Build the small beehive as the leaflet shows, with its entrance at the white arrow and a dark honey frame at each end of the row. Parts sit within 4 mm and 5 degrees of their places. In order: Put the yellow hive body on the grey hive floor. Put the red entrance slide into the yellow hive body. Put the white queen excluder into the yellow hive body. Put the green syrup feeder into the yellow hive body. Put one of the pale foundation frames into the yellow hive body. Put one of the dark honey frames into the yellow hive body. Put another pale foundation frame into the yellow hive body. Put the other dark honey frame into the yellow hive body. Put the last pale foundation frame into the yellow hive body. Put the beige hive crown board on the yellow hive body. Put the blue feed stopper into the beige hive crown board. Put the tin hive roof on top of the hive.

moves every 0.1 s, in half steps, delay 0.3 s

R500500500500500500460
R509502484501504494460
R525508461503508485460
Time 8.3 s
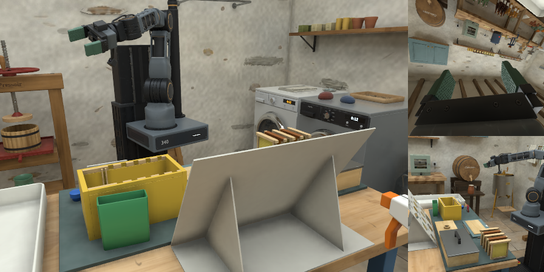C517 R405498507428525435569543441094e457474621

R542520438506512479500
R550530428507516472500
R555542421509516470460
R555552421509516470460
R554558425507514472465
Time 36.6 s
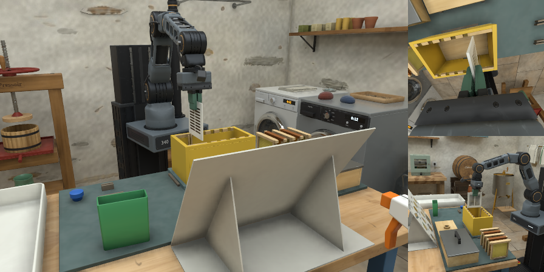C517 R498549488503600494409500458003e466480568

R500508500
hold
hold
R500500500
hold
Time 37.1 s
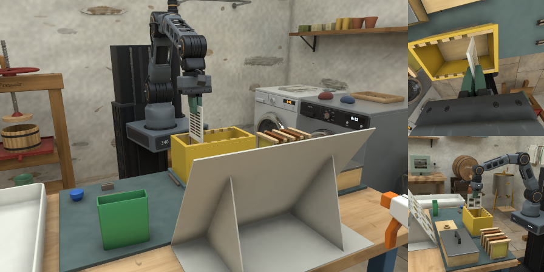C517 R498551488503600494409500458003e467481568

R500504500
R500522500
R500542500
R500554500
R500560500
R500560500
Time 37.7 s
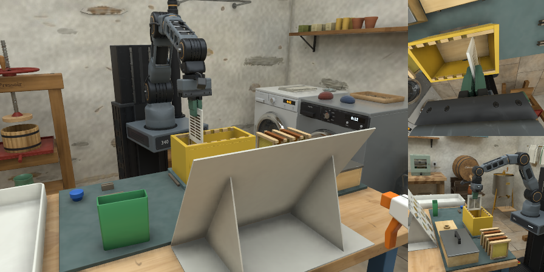C517 R498556488503600494409500458003e467481566

R500560500
R500558500
R500550498
R500536500
R500524500
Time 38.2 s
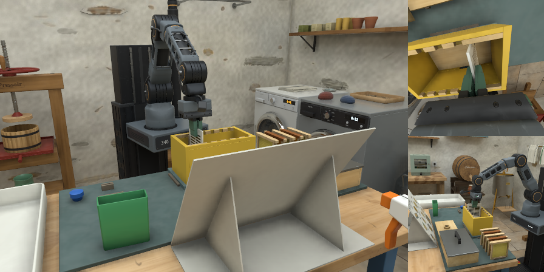C517 R498572488502600494409500458003e469484563

R500514500
R500508500
hold
hold
R500502500500500500513
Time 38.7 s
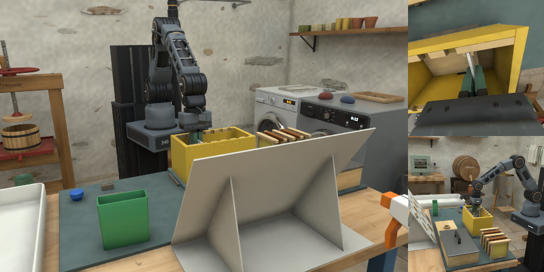C517 R498579488503600494409500458003e470486559

hold
hold
hold
hold
hold
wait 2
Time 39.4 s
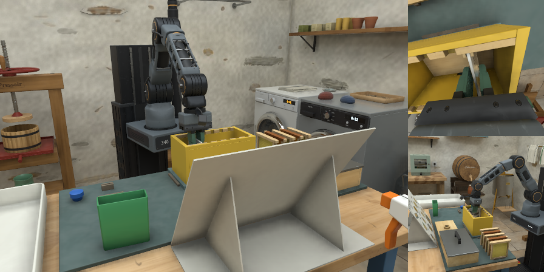C517 R498580488502600494409500458016e470486559

R500468500
R499436496500502500491
R494420487498512500500
R489424474496522501500
R485444462494530501500
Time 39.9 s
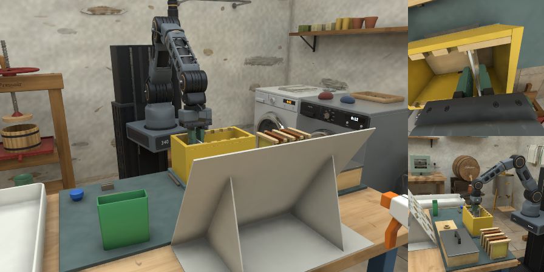C517 R498575488502600494409500459016e470486560

R482470457492534503500
R482488455492536503500
R484494454491536504500
R482496457490536502500
R482498457492536501500
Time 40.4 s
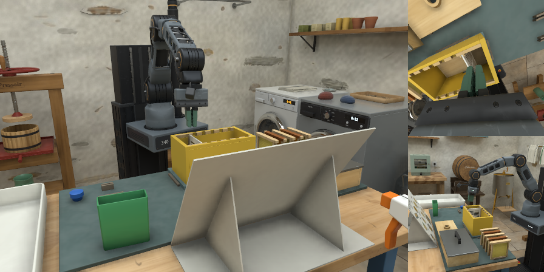C517 R494560479499599489402497483004e468484561

R482500455492536503500
R482502457492536503500
R482500457490536502500
R482500457490536502500
R482502457492536501500
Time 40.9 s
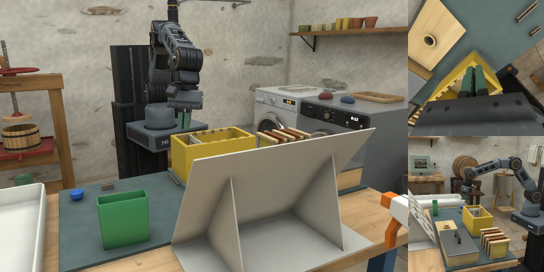C517 R489559467491598483402494518004e468489554

R482502457492536503500
R482504458491536504500
R482506458490536502500
R482508457492534501500
R480512457492534503500
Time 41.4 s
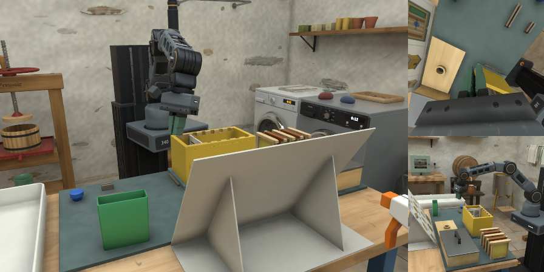C517 R484560455482596480414495551004e469497546

R482522458492536503500
R482528458492534501500
R486542466492528501500
R490554477494520503500
R496538489496510501500
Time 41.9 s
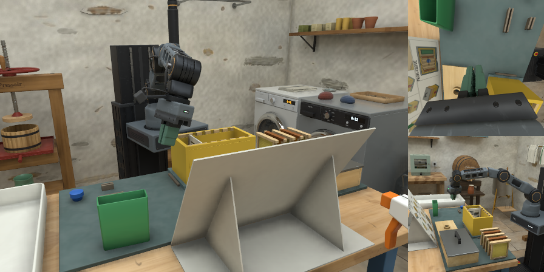C517 R479564443473594481437498578004e471512536

R499516496
hold
hold
hold
hold
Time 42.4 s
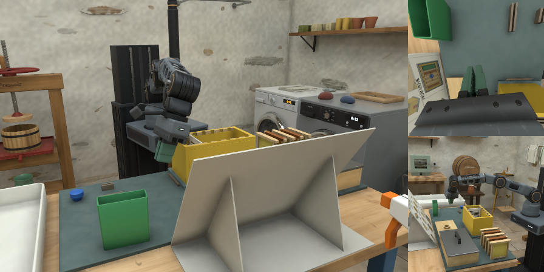C517 R477573439470594481448500585004e471524530

B504500497
B515500488
B530499476
R499504496 B543499465
R497502496 B551498460
B554498457
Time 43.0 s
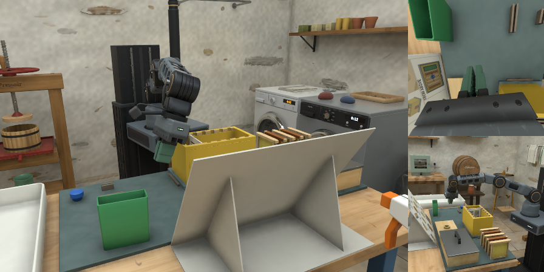C517 R476572437470593481448501586004e472523528

B552498459
B546498465
R500500500 B535499473
B520500486
R503498504
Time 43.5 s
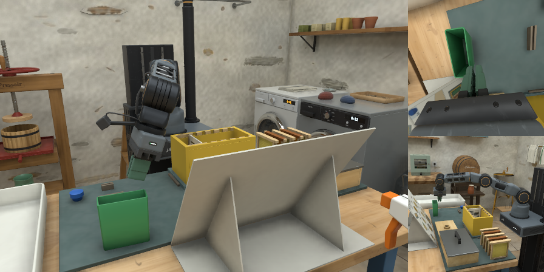C517 R464572411467593486462500592004e473523502

hold
hold
R500500498
hold
hold
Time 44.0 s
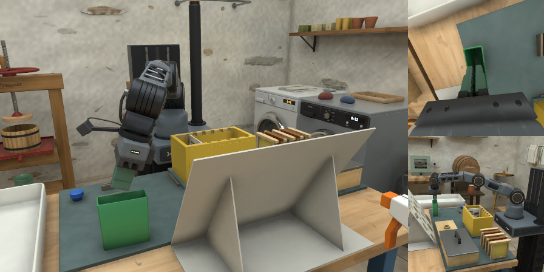C517 R459572402467593488467500594004e473523492

hold
R500500500500490500500
R500502498500478500500
R500500498500468500500
R500502498502464500500
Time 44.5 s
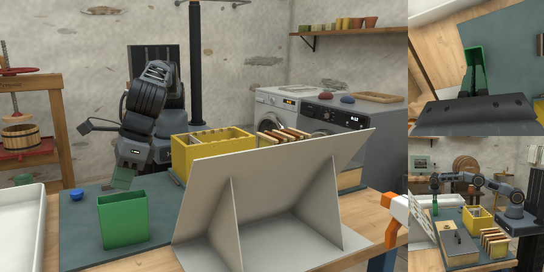C517 R459572402467593488467500594004e473524492

R502502498502464500500
R501502496500462500500
R502502498500462500500
R502500498500462498500
R502502498502462500500
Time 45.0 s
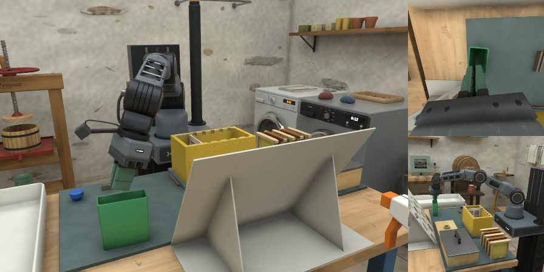C517 R459573401471594480441500581004e472516495

R500502498502462500500
R500504498500462500500
R500502498500464500500
R502502500502462500500
R502504500502462498500
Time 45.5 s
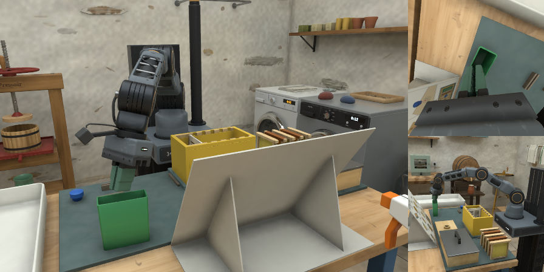C517 R459574401481594472416499554004e470511498

R502504500500464498500
R502502498500462500500
R502502500502462500500
R502504500502464500500
R500504500500464500500
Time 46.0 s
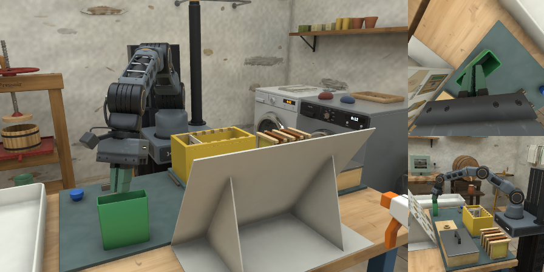C517 R459575400493594467402500521004e467509499

R500504500500462500500
R502506500500462500500
R502510500500466500500
R500522500502478500500
R500534500502488500500
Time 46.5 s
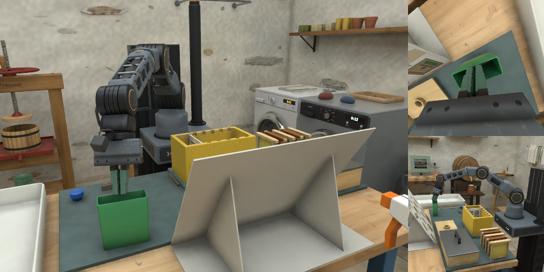C517 R460576400506594468402500481004e464511498

R500542500
R500550502502498500495
R500556502
R501558504
hold
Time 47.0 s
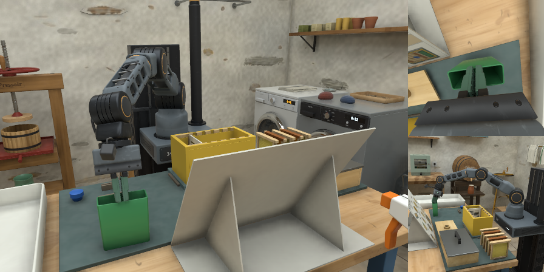C517 R460579400511594468406500467004e463513497

hold
hold
R499556506
hold
hold
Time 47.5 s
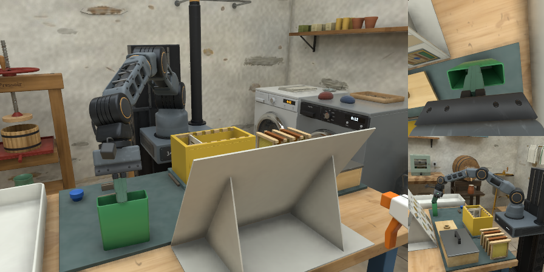C517 R460580399513593464406500466000e463513498

R499542506
R499522506
R501482508
R504436511507498503500
R507396517502492502500
R509392529502486502500
R515402538502478500500
R521408551502472500500
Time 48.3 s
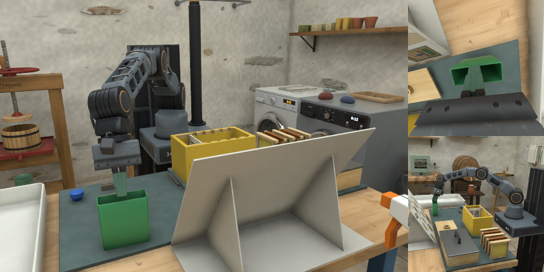C517 R460574401512594469406500465000e463510499

R526422562500466500500
R526440566500464500500
R527454568500462500500
R525464571502462500500
R525476571502462500500
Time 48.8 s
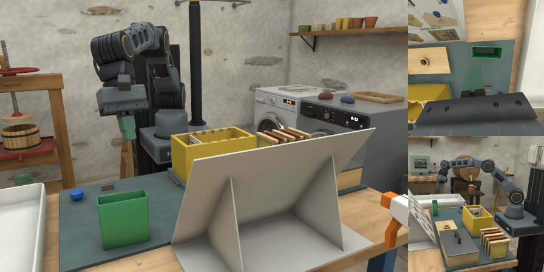C517 R465547413518594473417500445000e465495510

R525484571500462500500
R527488568500462500500
R527492568502462500500
R527498568502462500500
R525500571500462500500
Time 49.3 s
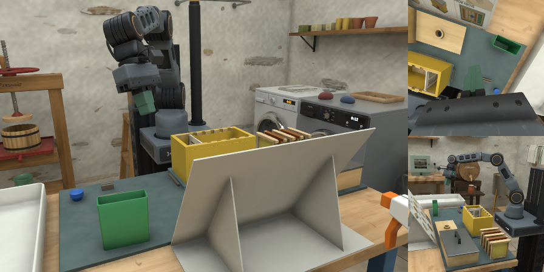C517 R473538434527594481444499417000e467481528

R525500571500460500500
R525500571502462500500
R525500569502462500500
R525500569500462500500
R525500571500462500500
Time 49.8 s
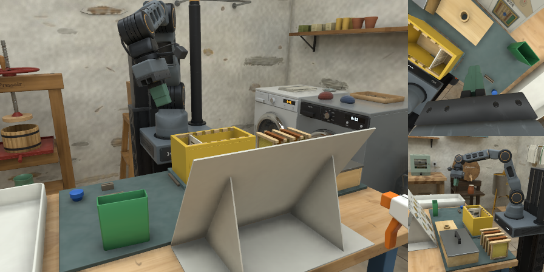C517 R480537451532594491475499403000e469476539

R525500571502462500500
R525500569502462500500
R523502569500462500500
R522514567500464500500
R521532561500466502500
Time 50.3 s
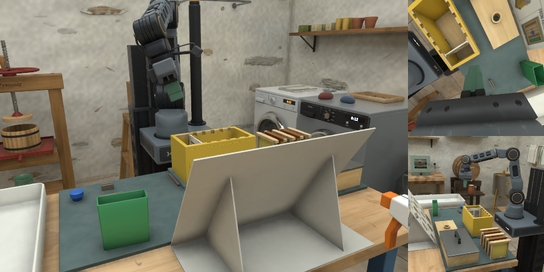C517 R487537470533594503511499401000e470473552

R513566536500478502500
R504594511502492500500
R500608500
R500606500
R500594500
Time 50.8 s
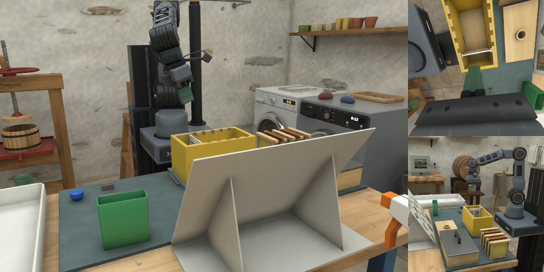C517 R493545487529595512541499409000e471472560

R500574500
R500546500
R500516500
hold
R500500498
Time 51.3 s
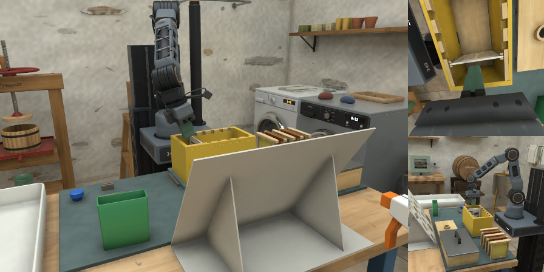C517 R493572487530594514542500409000e472474547

hold
R500500500
R500496500
R500472500
R497452496500502500500
R492458479503516506500
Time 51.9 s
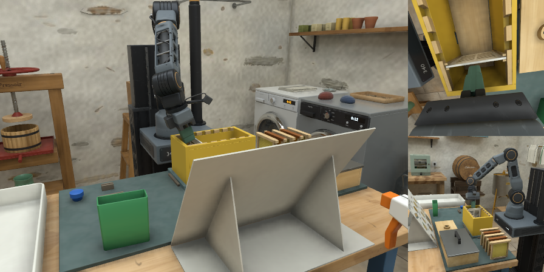C517 R493574487530594514541500409000e472474546

R485480460508532511500
R482490448510538512500
R481490449508540513500
R481490451508540511500
R481490451506538511500
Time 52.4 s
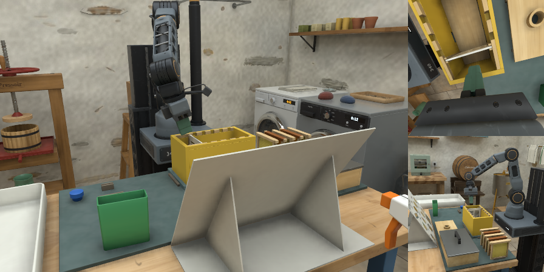C517 R490565481527595513526505404000e472474548

R482492448506540513500
R482492448506540513500
R481492451504540511500
R481494453502540512500
R483494452502540512500
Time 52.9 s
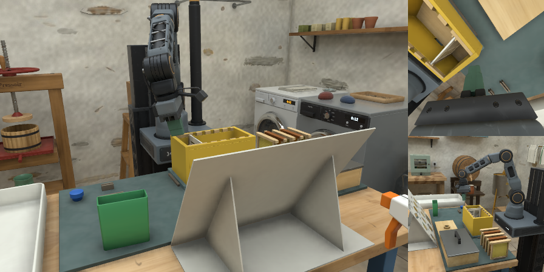C517 R485563466520597511487514402000e472477538

R483496450502540512500
R481496453502540510500
R481496453502540510500
R482496455500540510500
R484498454500540510500
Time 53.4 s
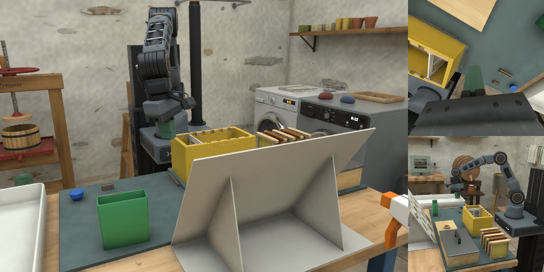C517 R479561452512599507446513417000e471482527

R484498456500540510500
R484500456498540511500
R484500458496540511500
R484500458496540511500
R484500458496540509500
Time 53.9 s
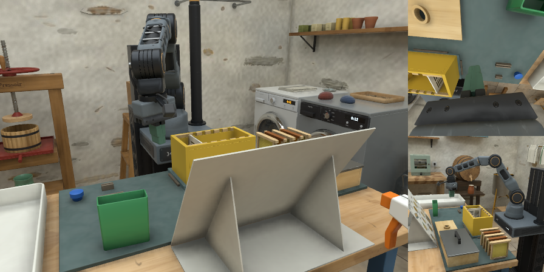C517 R475560440505600505420507441000e471487520

R485502462496540509500
R485502462496540509500
R487504462496540509500
R485504464493540507500
R486504466491540508500
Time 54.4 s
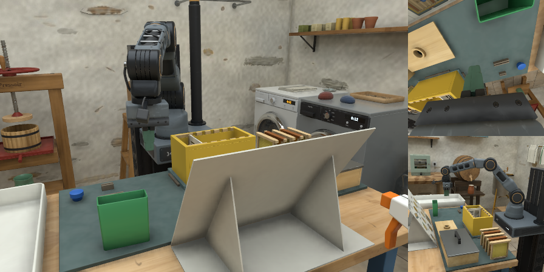C517 R470560429497600501403497476000e471493512

R486504468491540508500
R488506468491540508500
R488506470491540508500
R489506472491540508500
R489508472489540506500
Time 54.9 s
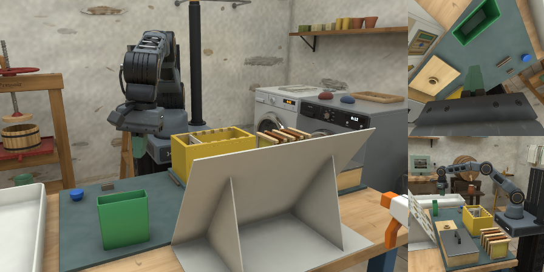C517 R466561419489599497402490515000e471501505

R489508474489538506500
R489508475489538506500
R492510477487540506500
R492510479487540506500
R492510479487538504500
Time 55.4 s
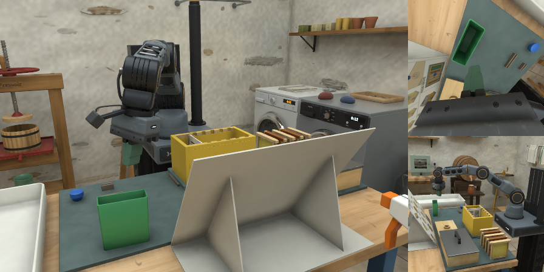C517 R463563411481598494416487552000e471509499

R491512481485538505500
R491512485485538505500
R493510485485538505500
R493516485485536505500
R495526485488528502500
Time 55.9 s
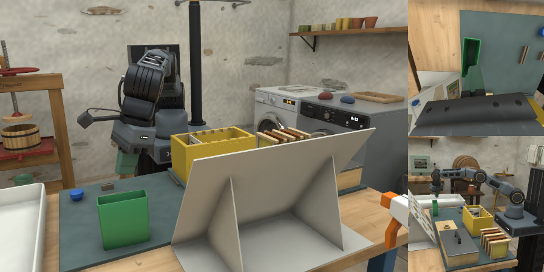C517 R461566406473596490442492581000e472516495

R496534487492520501500
R496526491
R497512496
hold
R500500500500500500500
